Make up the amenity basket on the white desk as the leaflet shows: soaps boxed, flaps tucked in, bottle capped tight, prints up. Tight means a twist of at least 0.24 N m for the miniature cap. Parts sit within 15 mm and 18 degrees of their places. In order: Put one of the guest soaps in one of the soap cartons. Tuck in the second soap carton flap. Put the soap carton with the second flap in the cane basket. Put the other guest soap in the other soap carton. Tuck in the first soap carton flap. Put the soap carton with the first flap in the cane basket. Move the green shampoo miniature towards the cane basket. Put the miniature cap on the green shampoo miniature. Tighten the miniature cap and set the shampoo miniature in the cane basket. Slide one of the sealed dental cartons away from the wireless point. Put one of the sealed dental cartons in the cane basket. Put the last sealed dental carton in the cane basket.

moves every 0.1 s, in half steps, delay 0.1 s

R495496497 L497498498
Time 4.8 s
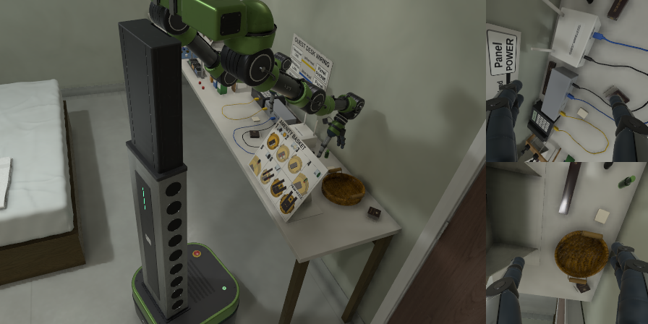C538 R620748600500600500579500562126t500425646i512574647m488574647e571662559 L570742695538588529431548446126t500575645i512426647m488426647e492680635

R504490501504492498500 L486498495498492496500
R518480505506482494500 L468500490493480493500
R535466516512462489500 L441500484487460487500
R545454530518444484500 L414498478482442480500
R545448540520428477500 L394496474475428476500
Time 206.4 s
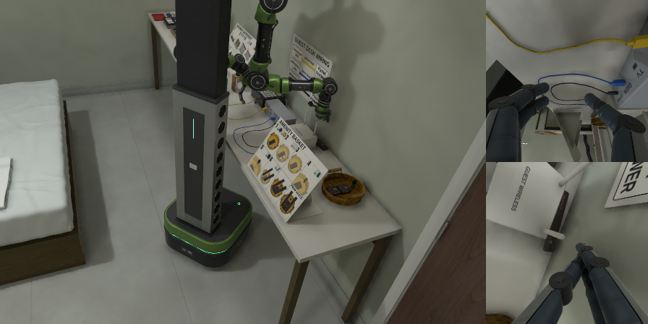C538 R628760674529586541552449569000t500523643i512523657m488524658e534699669 L530771739509583445599499514052t500535645i512465646m488466646e440699721

R518612472487504501500t500515489
R512588490490502499500t500516488
R507564500t500515489
R503532505
R499514503497500499500t500517488
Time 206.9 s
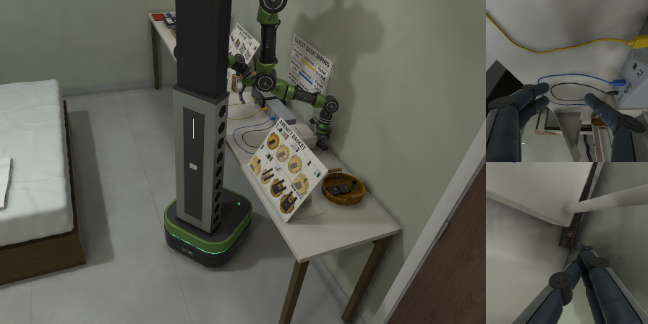C538 R632782668529589535555455570000t500523643i512523657m488524658e543699668 L531771739509583445599499514052t500535645i512465646m488466646e440699721

Rt500516489
Rt500515489
Rt500516488
Rt500515489
R498512504
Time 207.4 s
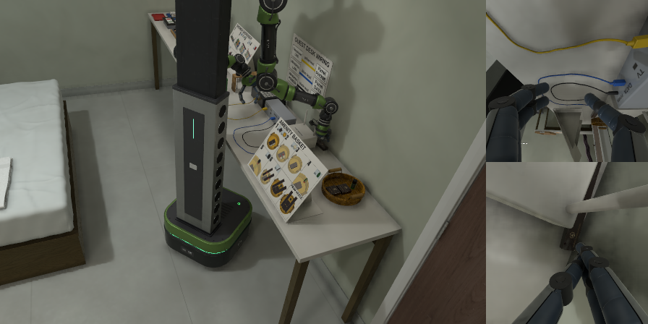C538 R632784668529590534555456571000t500523642i512523657m488524658e544699668 L530771739509583445599499514052t500535645i512465646m488466646e440699721

R499540510
R500554514
R500550512
R499534506
R498520501
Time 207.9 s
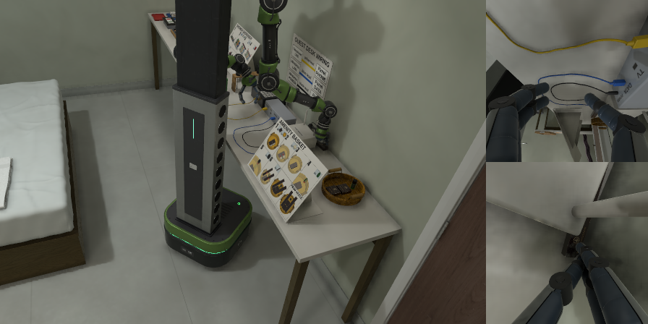C538 R632792670529590534555456571000t500523642i512523657m488524658e547699668 L531771739509583445599499514052t500535645i512465646m488466646e440699721

R500510496
R500502488
R504500473498500501500
R511500457
R518500443498502504500
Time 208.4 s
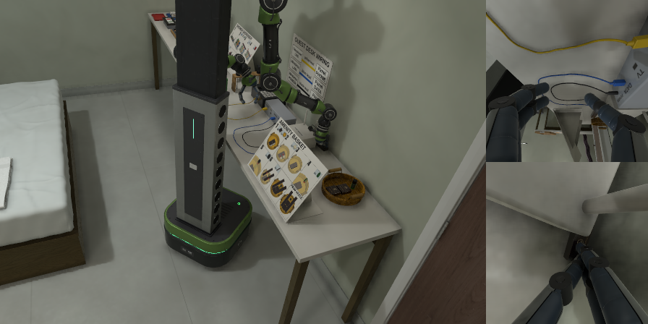C538 R633794668529590533555456571000t500523642i512523657m488524658e549699668 L530771739509583445599499514052t500535645i512465646m488466646e440699721

R522500431496506505500
R526500422493508504500
R527500416493506504500
R531500411493502504500
R534500409
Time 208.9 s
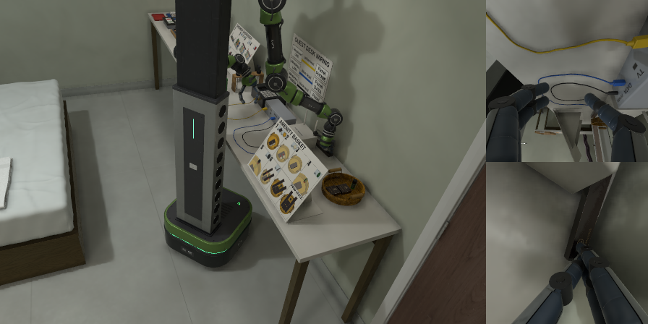C538 R637794655527591531558459570000t500523642i512523657m488525658e556698665 L530771739509583445599499514052t500535645i512465646m488466646e440699721

R534498409495500503500
R531498416
R526500426497500502500
R519500438498498501500
R512498452495494503500
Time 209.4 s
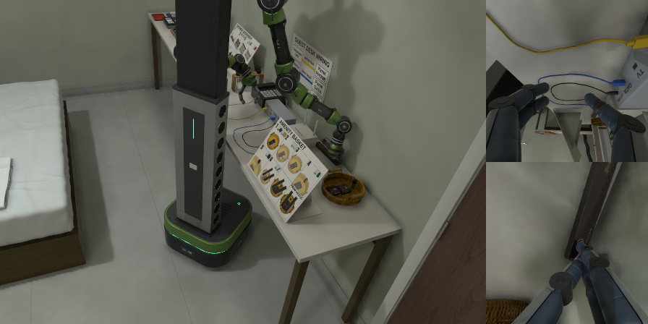C538 R645793638526592529559461571000t500523642i512523657m488525658e569694658 L531771739509583445599499514052t500535645i512465646m488466646e440699721

R506498465492488505500
R503496475487484509500
R501496480485480510500
R500496486487482509500
hold
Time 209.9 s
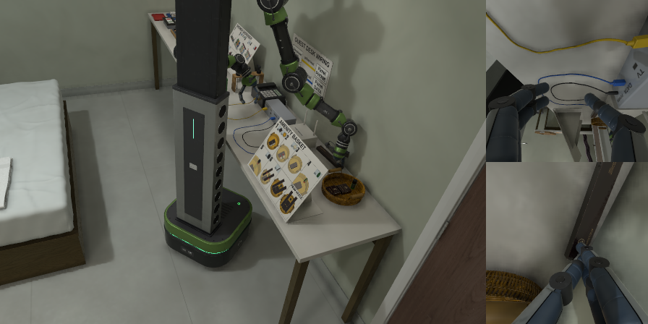C538 R647793630520595526554468578000t500523642i512523657m488525658e575691655 L530771739509583445599499514052t500535645i512465646m488466646e440699721

R496486498
R491462501
R489452502
R492460503
hold
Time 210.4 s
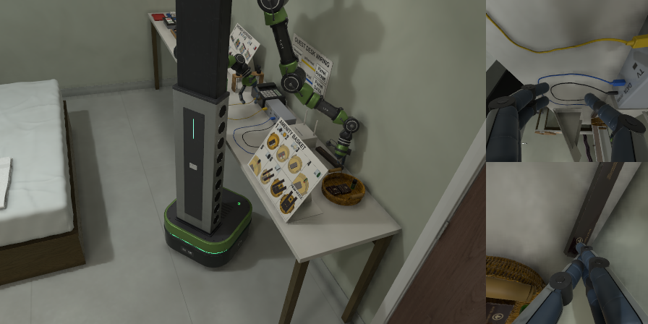C538 R646788629516596523551472581000t500523642i512523657m488524658e571693657 L531771739509583445599499514052t500535645i512465646m488466646e440699721

hold
hold
hold
R486484504500502500500
R473470513500508500500
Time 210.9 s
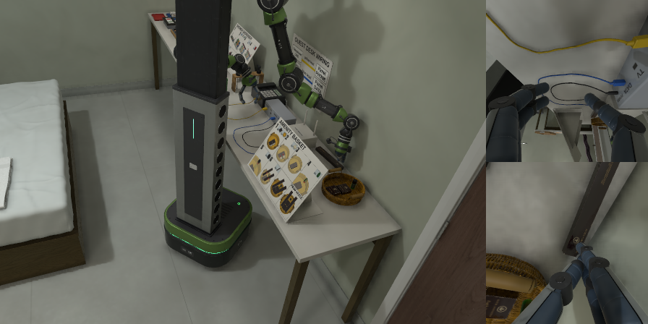C538 R646786629516596523551472581000t500523642i512523657m488524658e570693657 L531771739509583445599499514052t500535645i512465646m488466646e440699721

R460464526503536505500
R457470537507566507500
R462480541509588511500
R468488539512598511500
R472492537515600512500
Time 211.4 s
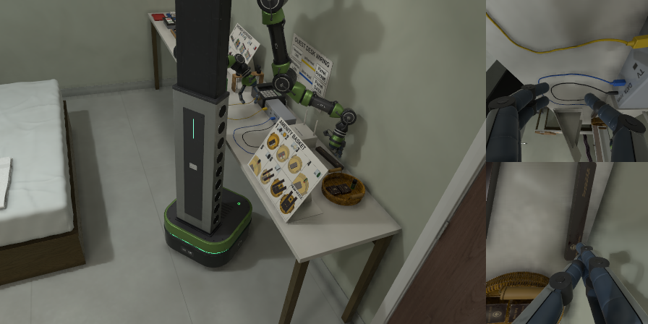C538 R639781635520596519578472556000t500523642i512523657m488524658e563696661 L530771739509583445599499514052t500535645i512465646m488466646e440699721

R475494535515600512500
R477496534519600514500
R477496531520600516500
R478496528520600516500
R478498528518598517500
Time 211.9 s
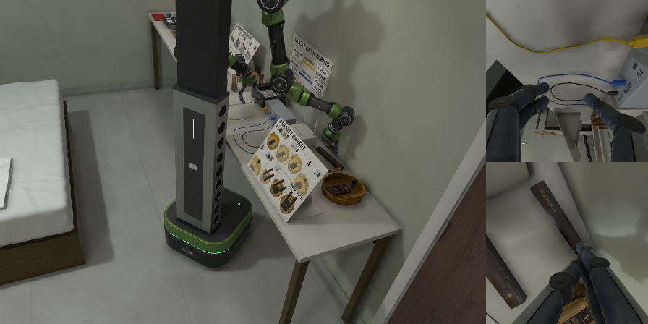C538 R634780642523596514597478486000t500523642i512523657m488524658e560696661 L531771739509583445599499514052t500535645i512465646m488466646e440699721

R480498527518598517500
R481498529519598519500
R481498529519600519500
R482498528517600520500
R481498526517600520500
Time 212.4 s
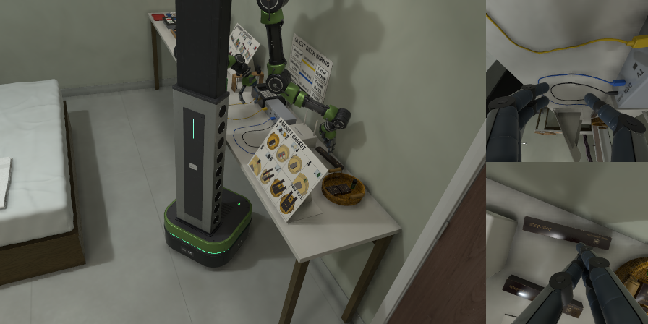C538 R631780648519598510564495424000t500523642i512523657m488524658e555698662 L531771739509583445599499514052t500535645i512465646m488466646e440699721

R482500528516598521500
R482500528516598521500
R482500528514598522500
R481500526512598523500
R483500525511598524500
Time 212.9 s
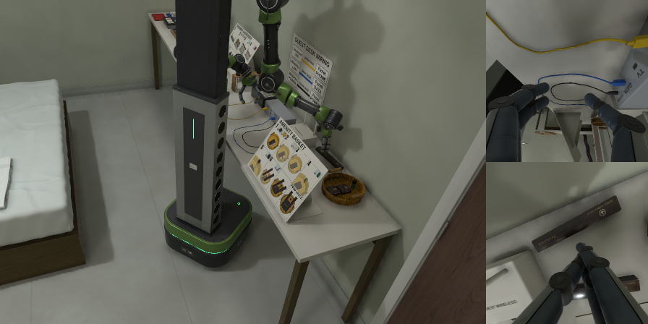C538 R627780654510599509498510400000t500523642i512523657m488524658e546699666 L531771739509583445599499514052t500535645i512465646m488466646e440699721

R484500527508600523500
R484500527505600523500
R484498527503596519500
R486498526501590516500
R487498520499572510500
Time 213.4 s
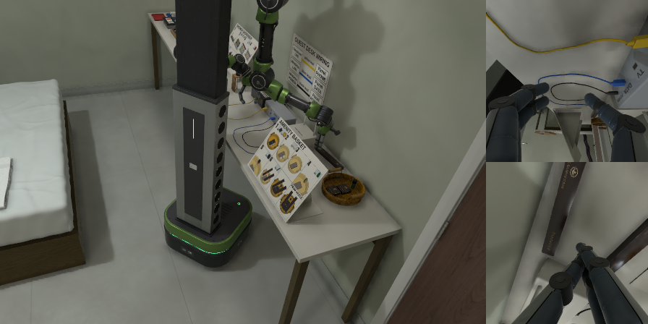C538 R624780660500599510432507427000t500523642i512523657m488524658e534699670 L530771739509583445599499514052t500535645i512465646m488466646e440699721

R493498514499552506500
R494498506499530503500
hold
R497500499
hold
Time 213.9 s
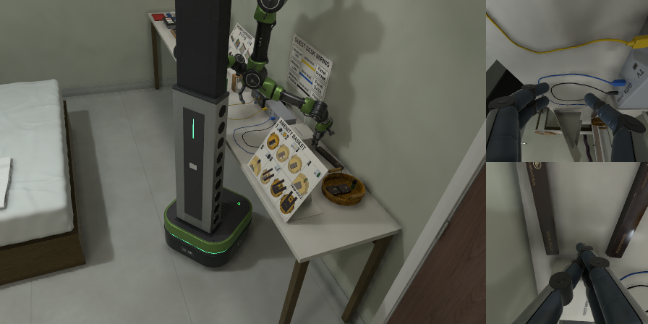C538 R623780662499600510413504450000t500523642i512523657m488524658e530699671 L530771739509583445599499514052t500535645i512465646m488466646e440699721

hold
Rt500512492i500492499m500487498
Rt500498501i500501500m500496499
Rt500467512i500521499m500518499
Rt500435512i500538494m500536495
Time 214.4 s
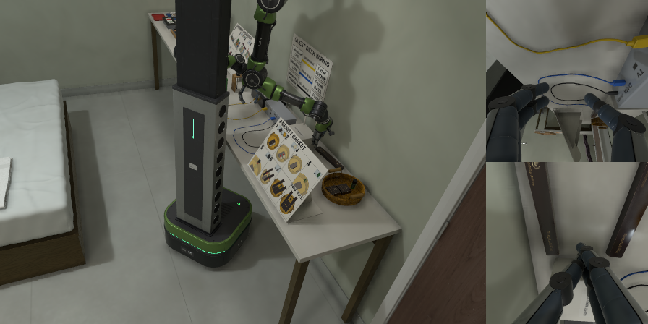C538 R623780662499600510413504450000t500521643i512524657m488523657e530699671 L530771739509583445599499514052t500535645i512465646m488466646e440699721

Rt500415503i500540492m500547490
Rt500432492i500530491
Ri500520493m500521493
Rt500483494m500510496
hold
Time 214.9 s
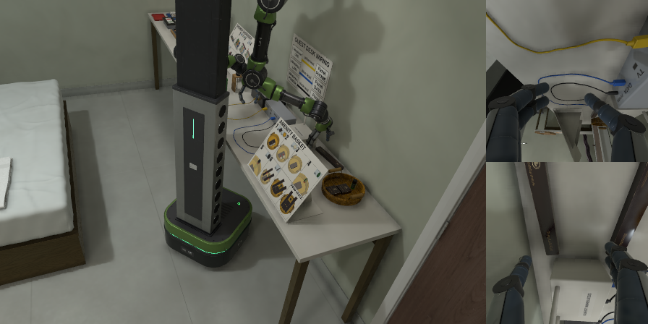C538 R623780662499600510413504450121t500431648i512568649m488569649e530699671 L530771739509583445599499514052t500535645i512465646m488466646e440699721

Rt500502499i500498499m500498499
R499502498t500511499i500489499m500489499
R499508498m500489500
R502518503t500510499i500490499m500489499
R507526507t500512500i500489500m500489500
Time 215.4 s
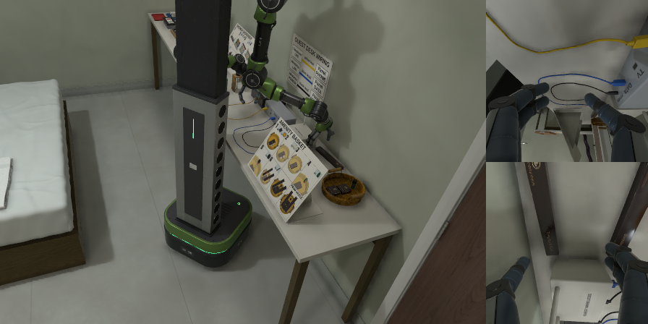C538 R623781662499600510413504450109t500436645i512562647m488562647e530699671 L530771739509583445599499514052t500535645i512465646m488466646e440699721

R517530515t500512500i500488500m500488500
R524532518t500512500i500488500m500488500
R527536520499500498500t500512500i500488500m500488500
R525542517t500512500i500488500m500488500
R518546512t500512500i500488500m500488500
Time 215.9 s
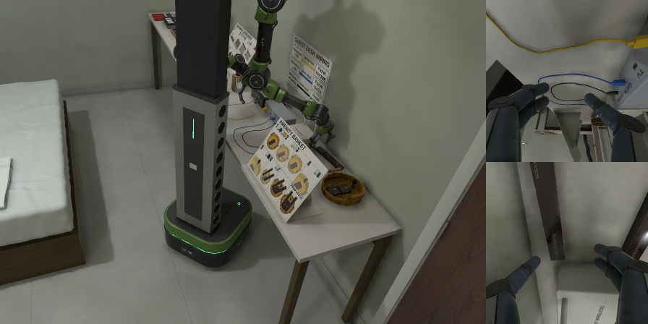C538 R627788666499600509413503450073t500454645i512544646m488544647e536699669 L530771739509583445599499514052t500535645i512465646m488466646e440699721

R509544506t500504500i500496500m500496500
R501534502t500502500i500498500m500498500
R499524498t500504500i500497500m500497500
Rt500511498i500492499m500491499
Rt500518496i500486498m500486498
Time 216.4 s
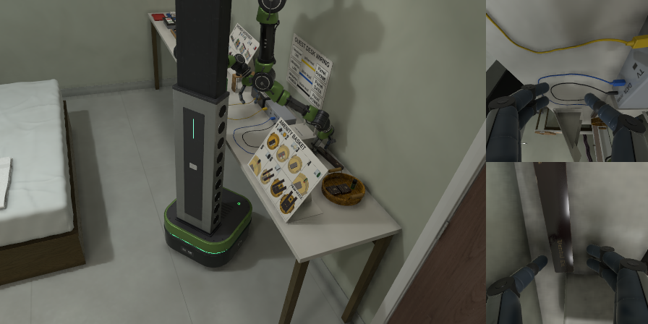C538 R629796667499600509413504450055t500464645i512536647m488536647e541699668 L531771739509583445599499514052t500535645i512465646m488466646e440699721

Rt500498500i500500501m500501500
Rt500500502i500499501m500499501
Rt500501502i500497501m500497501
Rt500504501m500496500
Rt500505500i500495500m500495500
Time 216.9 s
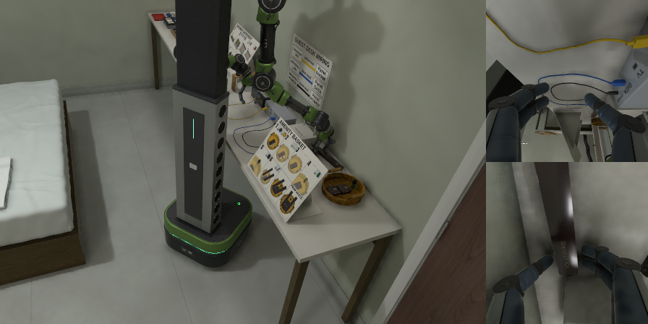C538 R629796667499600509413504450038t500472645i512528647m488528647e541699668 L530771739509583445599499514052t500535645i512465646m488466646e440699721

Rt500505500i500495500m500495500
Rt500505500i500495500
Rt500505500i500495500m500495500
Rt500501500i500499500m500499500
Rt500507497i500495498m500495498
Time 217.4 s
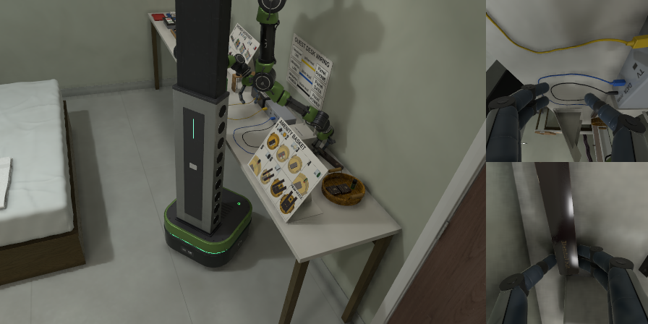C538 R629796667499600509413504450029t500477646i512523647m488523647e541699668 L530771739509583445599499514052t500535645i512465646m488466646e440699721

Rt500514495i500490497m500490497
Rt500517493i500487495m500486495
Ri500487496
Ri500486495
Rm500486496
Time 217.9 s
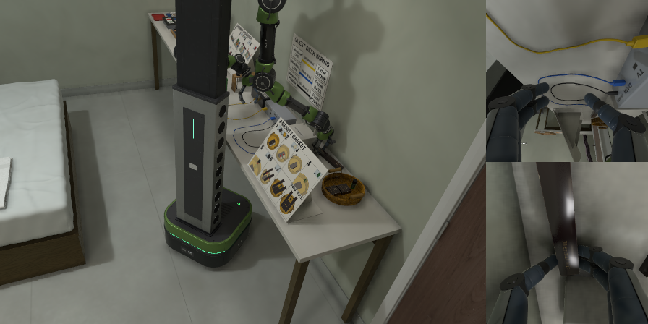C538 R629796667499600509413504450026t500480644i512522646m488523646e541699668 L531771739509583445599499514052t500535645i512465646m488466646e440699721

hold
hold
R492476495499500498500
R485452488500500496500
R467422474497496488500
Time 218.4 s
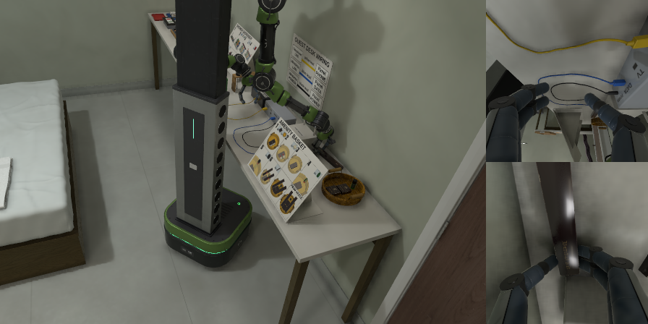C538 R629795666499600509413504450026t500480644i512522646m488523646e538699669 L531771739509583445599499514052t500535645i512465646m488466646e440699721

R449404461495490482500
R434400450492472472500
R432404442490452466500
R439416442485434462500
R451430446482426464500
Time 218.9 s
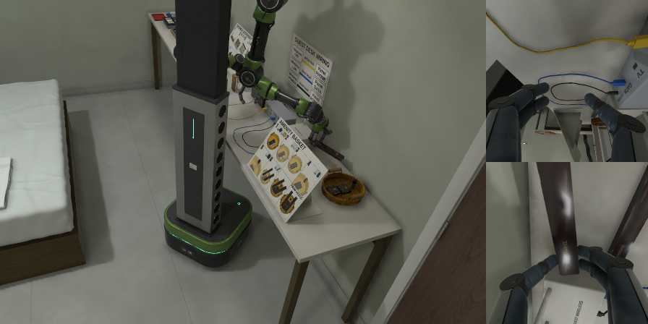C538 R619776657515599506425515436026t500480644i512522646m488523646e522697677 L530771739509583445599499514052t500535645i512465646m488466646e440699721

R463444450477420467500
R470454453474420471500
R477460453471418473500
R480464454470418476500
R484468453467418478500
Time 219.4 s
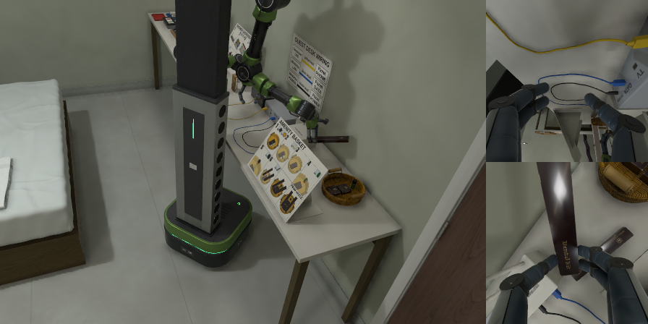C538 R612766648533594504470514406026t500480644i512522646m488523646e523697682 L530771739509583445599499514052t500535645i512465646m488466646e440699721

R486470457465420479500
R493474459465420482500
R497478462463420483500
R500482462460420485500
R504484462458422487500
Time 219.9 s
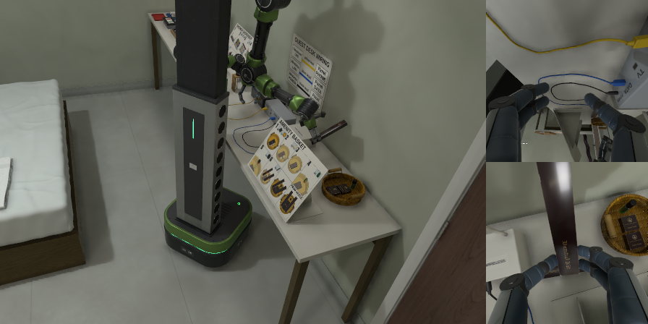C538 R611759638547588504533487406026t500480644i512522646m488523646e529698678 L530771739509583445599499514052t500535645i512465646m488466646e440699721

R506486465456422488500
R511488465457424489500
R512490466457424489500
R513492468456424490500
R518494469454424491500
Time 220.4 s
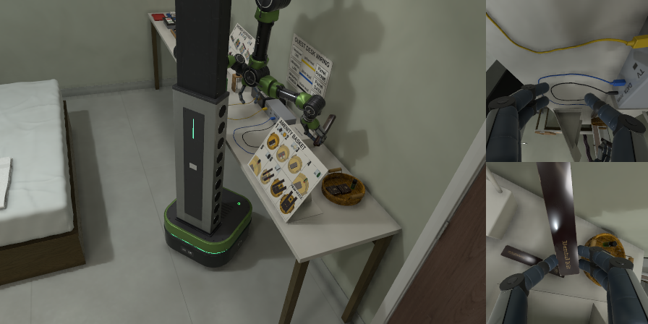C538 R612757631552585505570461441026t500480644i512522646m488523646e531699675 L530771739509583445599499514052t500535645i512465646m488466646e440699721

R523494469455424493500
R527496468455424493500
R528496470455424496500
R533498469455422496500
R535500470455422496500
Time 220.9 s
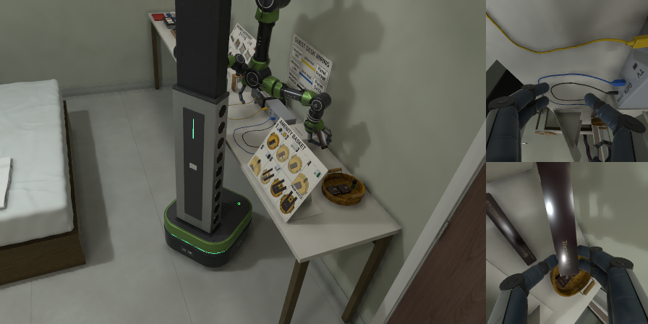C538 R618756624553584507584446508026t500480644i512522646m488523646e534699672 L530771739509583445599499514052t500535645i512465646m488466646e440699721

R538504471456422498500
R539506472456422498500
R544506472458422498500
R548508471460422500500
R554510473460422500500
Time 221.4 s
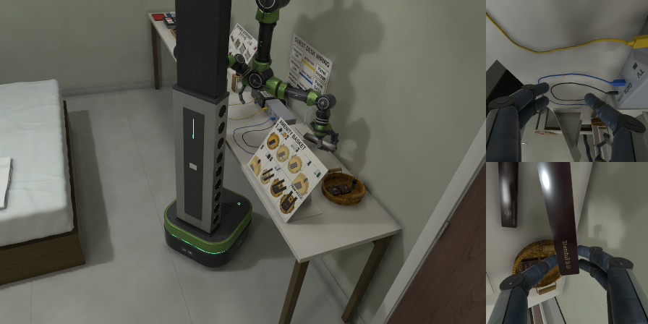C538 R627757618550586511561457566026t500480644i512522646m488523646e538699670 L530771739509583445599499514052t500535645i512465646m488466646e440699721

R559512474461420502500
R565514475463420502500
R571518473466418503500t500514495i500486495
R580524472469418503500
R591528472473418506500
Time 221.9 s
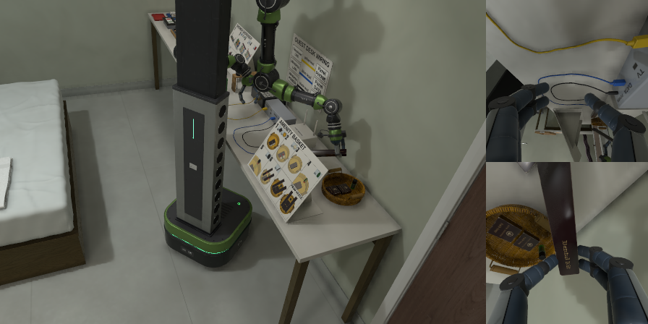C538 R641761613541590514511480597026t500479644i512522646m488522646e547699664 L530771739509583445599499514052t500535645i512465646m488466646e440699721

R601534473477424508500
R604536473483436511500
R585534481490458511500
R562526489498478508500
R530514495
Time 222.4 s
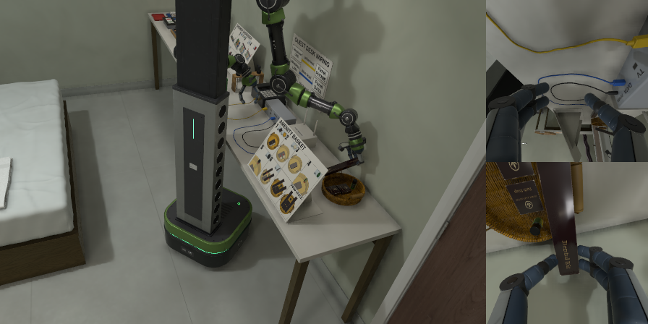C538 R661769608526595518466491594026t500479644i512522646m488522646e567694654 L531771739509583445599499514052t500535645i512465646m488466646e440699721

R511504498
hold
hold
hold
hold
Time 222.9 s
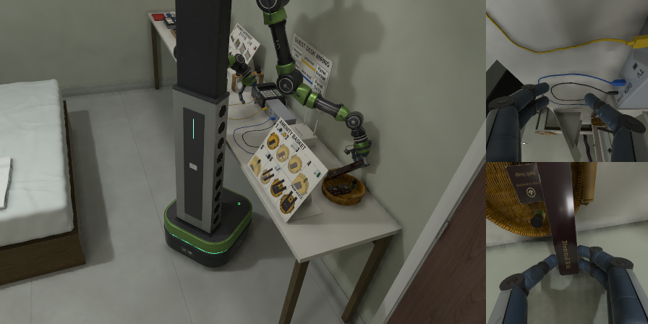C538 R663770608525595519465491593026t500479644i512522646m488522646e569693653 L530771739509583445599499514052t500535645i512465646m488466646e440699721

R498512501
R497526502498500501500
R497542502
R496550500
R496554500
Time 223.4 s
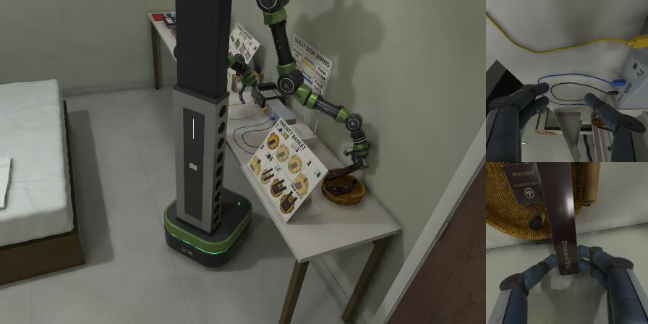C538 R663775608525595519465491593026t500479644i512522646m488522646e571692652 L530771739509583445599499514052t500535645i512465646m488466646e440699721

R497552499
R498540501
R498526501
R498512501
Rt500511497i500489497m500489497
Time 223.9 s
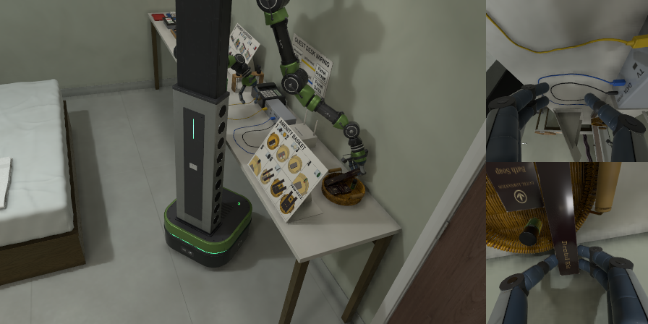C538 R663784608524595518465491593026t500479644i512521646m488522646e575690650 L531771739509583445599499514052t500535645i512465646m488466646e440699721

Rt500504499i500496499m500496499
Rt500499500i500501500m500501500
Rt500498500i500502500m500502500
Rt500498500i500503500m500503500
Rt500497500i500504500m500504500
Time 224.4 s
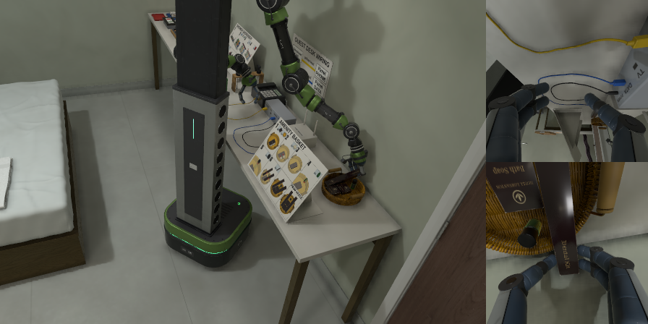C538 R663784608525595518465491593030t500477645i512523646m488524646e575690650 L530771739509583445599499514052t500535645i512465646m488466646e440699721

Rt500492500i500507500m500506500
hold
hold
hold
hold
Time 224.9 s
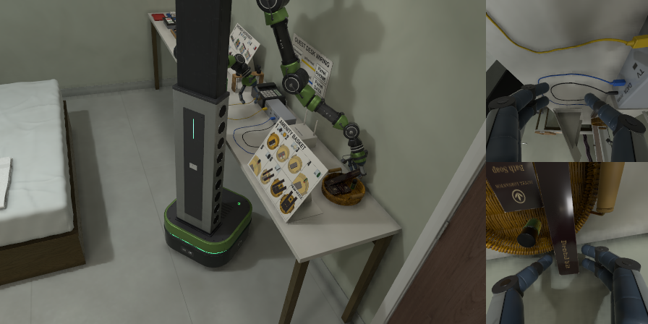C538 R663784609525595518465491593045t500469645i512530646m488530647e575690650 L531771739509583445599499514052t500535645i512465646m488466646e440699721

hold
R494478502 L485498517511504498500
R489454509 L470494538523508495500
R479424523 L447490565538516492500
R471404540500498500500 L431484585548520493500
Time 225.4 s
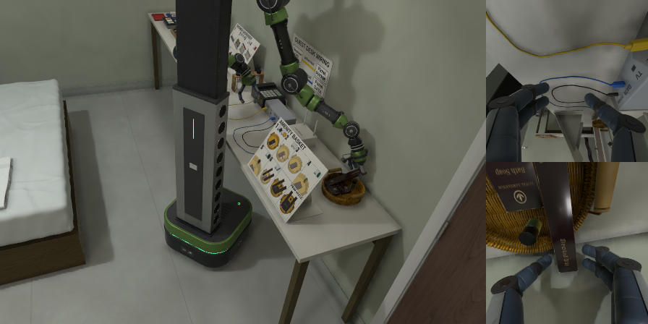C538 R663782609525595518465491593045t500468645i512531646m488531646e573691651 L529771742509585449599497512052t500535645i512465646m488466646e439699720

R462396555498496501500 L420482594554524496500
R455398567495496503500 L418478598557524499500
R451404572494494506500 L417478596556526502500
R449408573494494509500 L414474596555526505500
R448410574492492510500 L413472594553526509500
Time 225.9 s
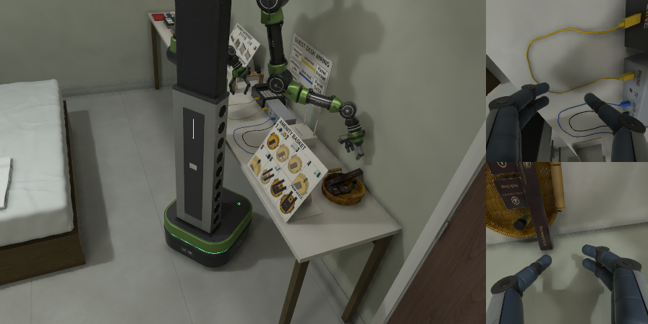C538 R654760621522596516463493593045t500468645i512531646m488531646e554698662 L512767763505599486599493492052t500535645i512465646m488466646e432698711

R444410576492492510500 L410468593554526513500
R442414580490492511500 L410466589551526517500
R440416584491490513500 L408464586548528519500
R436420586490490514500 L403462582546528523500
R435422587490490514500 L400460581542528525500
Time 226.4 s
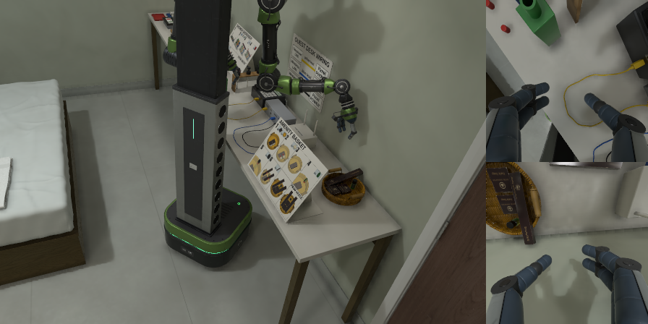C538 R643742638515598510458497591045t500468645i512531646m488531646e543699668 L493760783497598522596509473052t500535645i512465646m488466646e430697703

R436424586490490514500 L398458575542530528500
R438426585490490514500 L400456569539530532500
R440428584491490515500 L398458563537532536500
R444434579493490514500 L394458557532534539500
R455448563493492512500 L388462551527536542500
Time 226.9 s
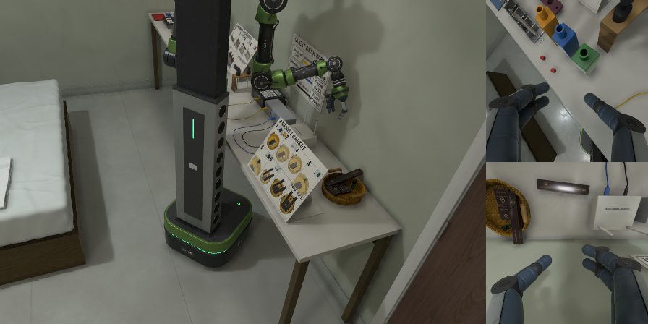C538 R630726655505600503452500587045t500468645i512531646m488531646e536699669 L472751798486585550583538459052t500535645i512465646m488466646e433696697

R466464543495494508500 L381464548522536545500
R481480522497496507500 L377468541515538550500
L374470533509540551500
L369480522500542552500
R498500501 L366490513493542552500
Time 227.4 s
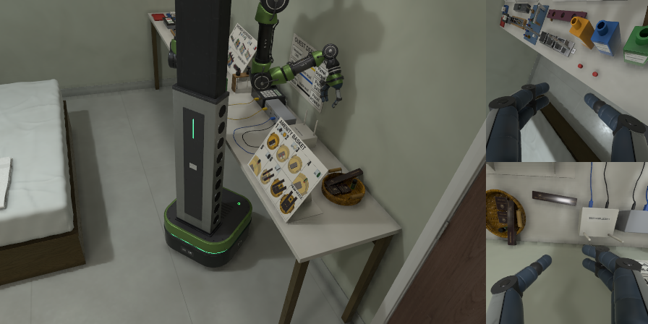C538 R624720663500600500448501586045t500468645i512531646m488531646e536699668 L447744808477572566552566446052t500535645i512465646m488466646e439695695

L364502499483542551500
L365514487474542548500
L369524475464540540500
L376534463456538535500
L381540453451534527500
